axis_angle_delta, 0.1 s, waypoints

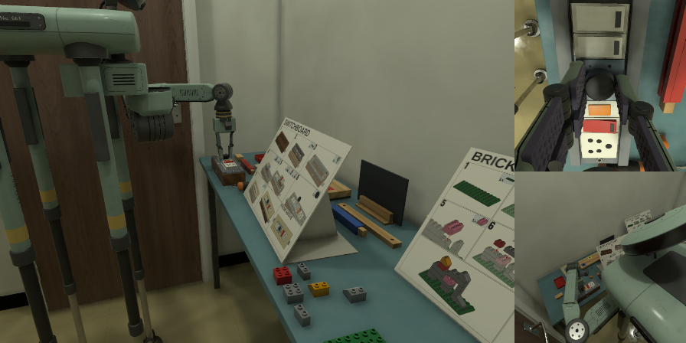R 496 210 847, 0 0 -100, 100 0 0, 26. Base. Camera 244 -1013 1184, 29 90 -32, 95 -31 -1

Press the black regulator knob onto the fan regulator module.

position: 0.0 0.0 0.1; rotation: -0.96 -0.23 0.13 0.4; gripper: 4.1
base: 0.0 0.0 0.0
